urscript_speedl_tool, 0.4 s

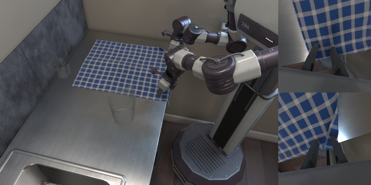R 188 858 1002, -13 99 5, 35 0 94, 36. L 113 861 729, -20 97 16, 62 0 79, 36. Camera 869, 0 76 64, 100 0 0

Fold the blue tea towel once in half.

speedl(in_tool([0.178, -0.007, -0.054, 0.12, 0.16, 0.87]), a=5) # right
rq_move(167) # right
speedl(in_tool([0.006, 0.001, -0.031, 0.00, 0.00, 0.00]), a=5) # left
rq_move(166) # left
